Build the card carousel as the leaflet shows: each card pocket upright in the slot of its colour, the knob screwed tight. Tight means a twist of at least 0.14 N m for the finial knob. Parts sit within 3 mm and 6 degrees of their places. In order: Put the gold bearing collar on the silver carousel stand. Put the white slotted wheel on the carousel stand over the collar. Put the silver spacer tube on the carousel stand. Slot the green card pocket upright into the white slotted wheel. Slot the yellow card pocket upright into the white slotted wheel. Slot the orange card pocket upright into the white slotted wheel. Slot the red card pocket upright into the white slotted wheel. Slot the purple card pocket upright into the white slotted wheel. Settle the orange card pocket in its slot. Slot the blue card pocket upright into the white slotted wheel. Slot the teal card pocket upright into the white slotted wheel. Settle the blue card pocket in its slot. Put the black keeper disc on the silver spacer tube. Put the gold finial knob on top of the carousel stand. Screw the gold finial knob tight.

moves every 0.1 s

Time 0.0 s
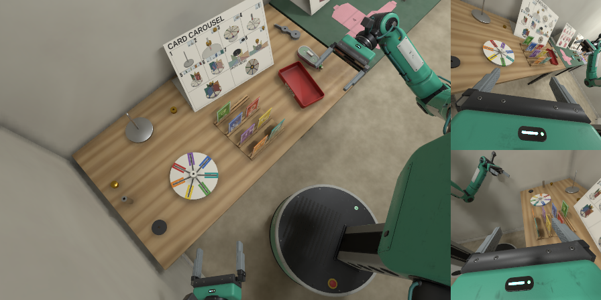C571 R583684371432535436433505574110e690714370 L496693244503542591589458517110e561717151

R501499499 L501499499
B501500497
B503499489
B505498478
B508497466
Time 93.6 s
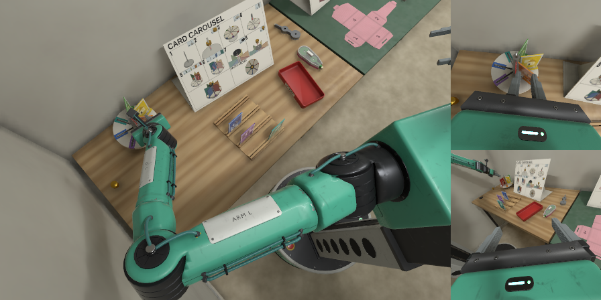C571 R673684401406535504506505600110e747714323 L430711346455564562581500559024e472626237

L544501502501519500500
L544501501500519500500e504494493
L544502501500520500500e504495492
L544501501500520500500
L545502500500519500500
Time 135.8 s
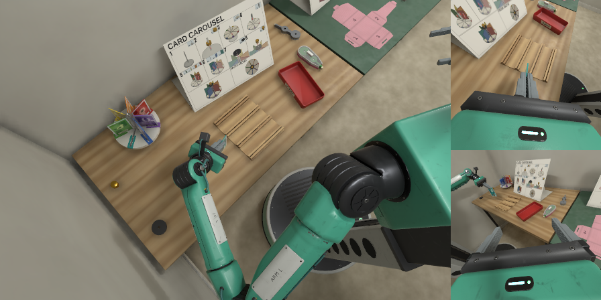C571 R673684401406535504506505600110e747714323 L493716327539564566586500449002e511690207

L447497495500494500500
L447496495500494501500e485494508
L447496495500494501500
L448497495500494500500
L448497496500493500500
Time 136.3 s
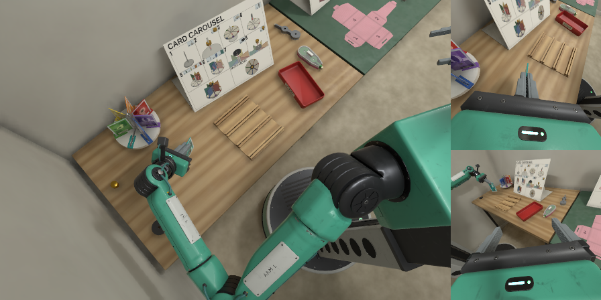C571 R673684401406535504506505600110e747714323 L464714324532564570591499459002e503688212

L447497496500493501500
L448496495500494501500
L448496495500494500500
L448497495499494500500
L448497499499493501500
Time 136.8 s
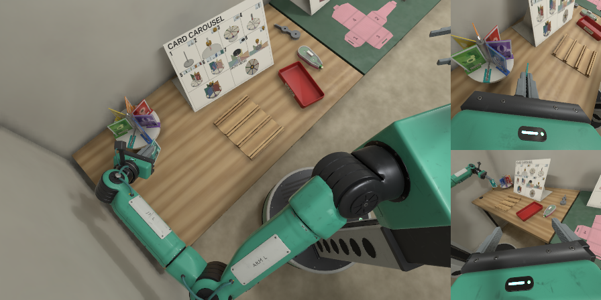C571 R673684401406535504506505600110e747714323 L434712322524565573595499470002e493684220

L450496506500493501500
L454496518500493501500
L460498530500493501500
L468501537500494501500
L476504538500495500500
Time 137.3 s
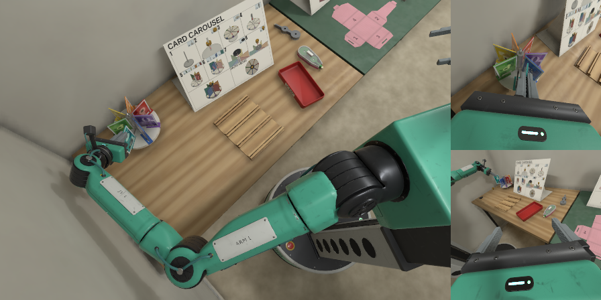C571 R673684402406535504506505600110e747714323 L412712336515565575598500481002e478676236

L488508529500496501500
L498510518500498501500
L502507508
L502502502
hold
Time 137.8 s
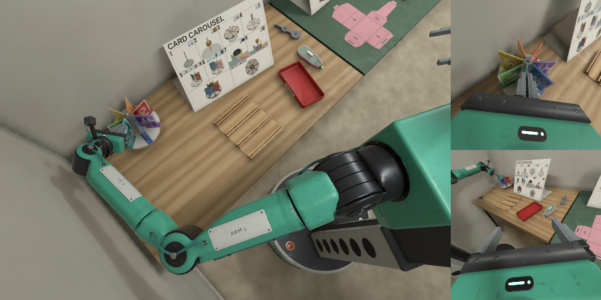C571 R673684401406535504506505600110e747714323 L409716343513565575599500483002e475674243

hold
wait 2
L502498499
L503498499
hold
hold
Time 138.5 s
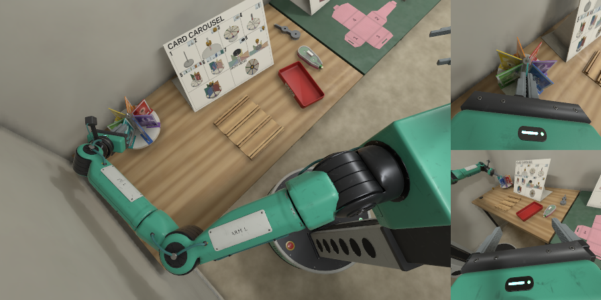C571 R673684401406535504506505600110e747714323 L410716343513565575599500483002e475675243

hold
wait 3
L502501503
L502504506e498498504
L501506504
L501506501
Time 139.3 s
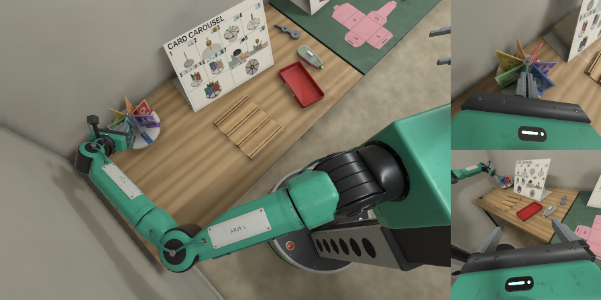C571 R673684401406535504506505600110e747714323 L410718345513565575599500483002e475674244

L502507499
L501507499
L501507500
L501505500
L501502499
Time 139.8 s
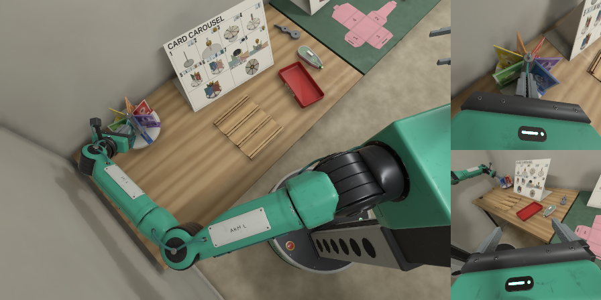C571 R673684401406535504506505600110e747714323 L410722345513565575599500483002e475676245

hold
hold
hold
L501501500499500500515
L501501500499500500507
hold
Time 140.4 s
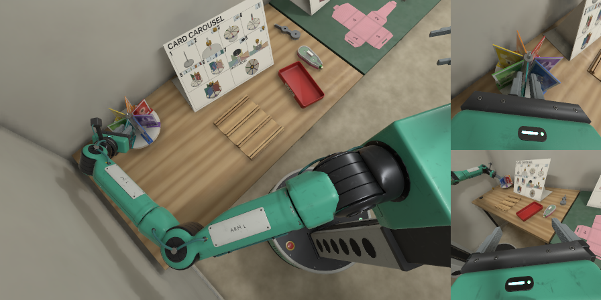C571 R673684401406535504506505600110e747714323 L410723345513565575599500483009e475677246

L501498499
hold
hold
hold
hold
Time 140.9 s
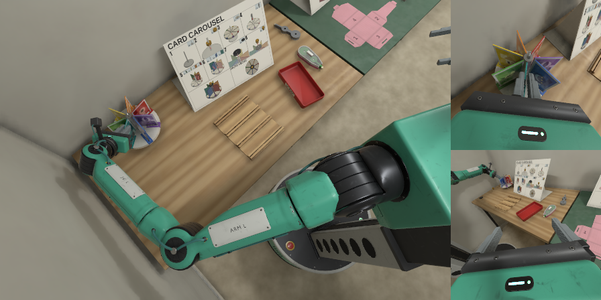C571 R673684401406535504506505600110e747714323 L410723345513565575599500483008e475676245

hold
hold
hold
L501497499501500500509
L500494498500500500514
L500487496
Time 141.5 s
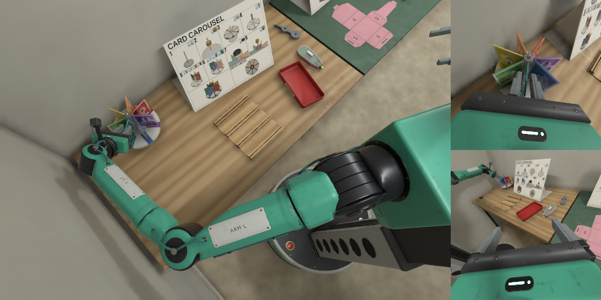C571 R673684401406535504506505600110e747714323 L410722344513565575599500483022e475676245

L501480495500499500500
L503476496501497500500
L504476499500494500500
L505485501500489500500
L507495502500484500505
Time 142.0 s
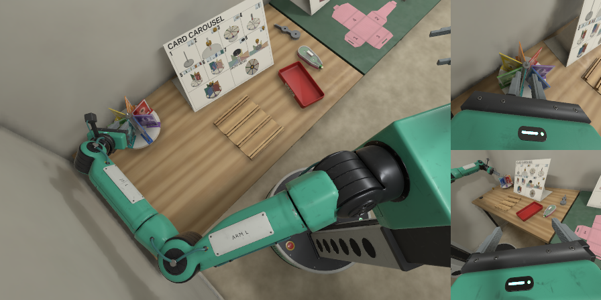C571 R673684401406535504506505600110e747714323 L411712344505565576600500493022e476671238

L508500501500482500500
L508499501501482500500
L509499501501482500500
L509499502500483500500
L508500502500483500500
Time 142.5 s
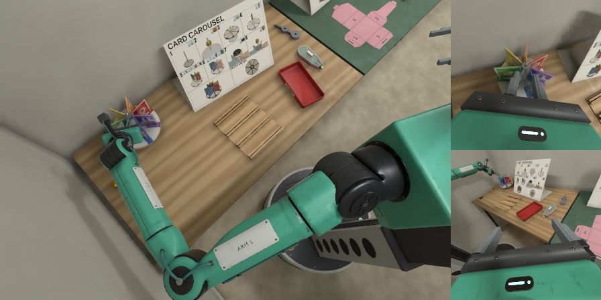C571 R673684401406535504506505600110e747714323 L415712345479565573596500527027e480669229

L508500501500483500500
L509500501500482500500
L510500501501482500500
L509500500501483500500
L507500500500484500500
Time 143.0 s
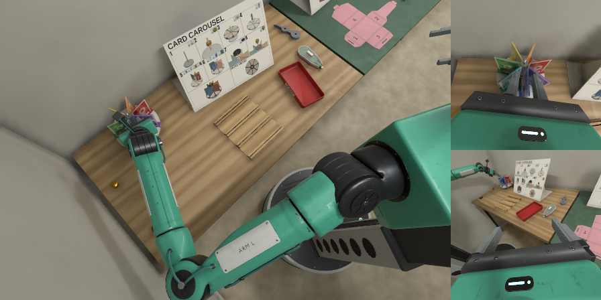C571 R673684401406535504506505600110e747714323 L419713346456564563582500557027e482671227

L505505500500488500500
L503508500500493500500
hold
L501501499
hold
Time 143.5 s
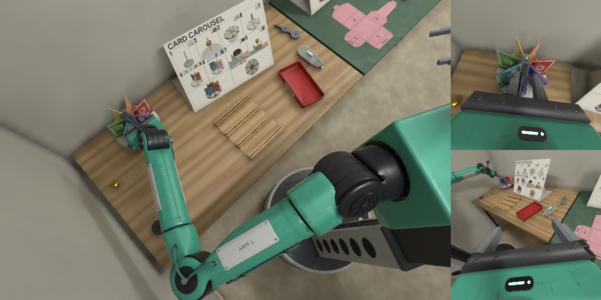C571 R673684401406535504506505600110e747714323 L421716346449564557574500567027e483675228

hold
hold
hold
hold
L500498499
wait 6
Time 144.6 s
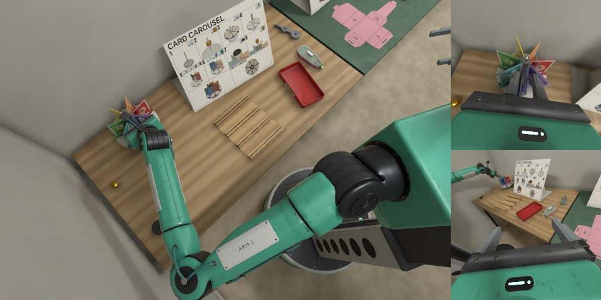C571 R673684401406535504506505600110e747714323 L421716346449564557574500567027e483675228

L501505499
L501512500e500502502
L500515500501499500500e500503502
L500514499e501504502
L499509498e501504501
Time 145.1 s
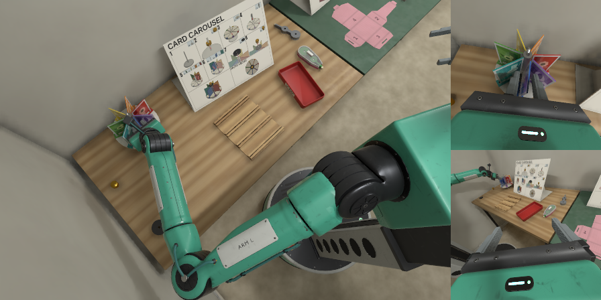C571 R673684401406535504506505600110e747714323 L420722346448564557574500568027e483677229

L498503497
L499501498
hold
hold
L501499499500500500473
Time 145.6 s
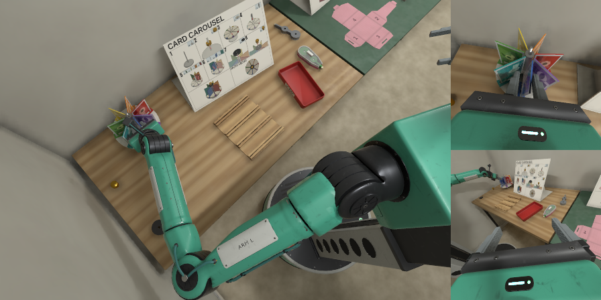C571 R673684401406535504506505600110e747714323 L420723345448564557574500567026e483677229

hold
hold
hold
hold
hold
L501498500500500500515
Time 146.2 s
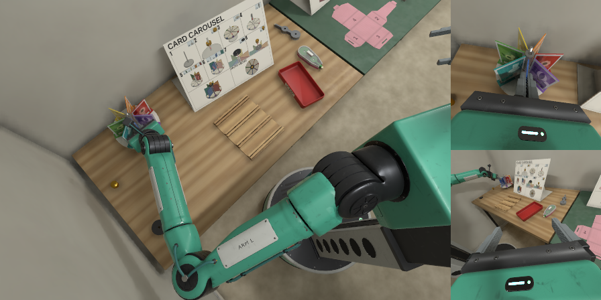C571 R673684401406535504506505600110e747714323 L420723345448564557574500567002e483677229

L501498500500500500507
hold
L501499499
hold
hold
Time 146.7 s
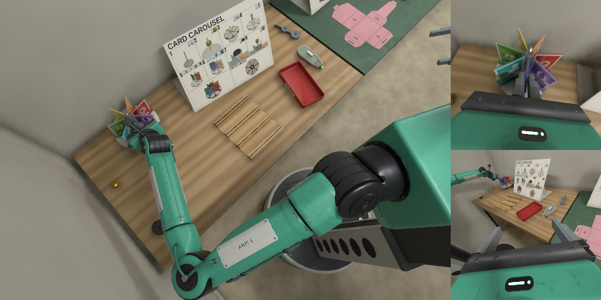C571 R673684401406535504506505600110e747714323 L420723346448564557574500567008e483677229

hold
L501497499500500500509
L501494499500500500514
L500487499
L500482499500500500506
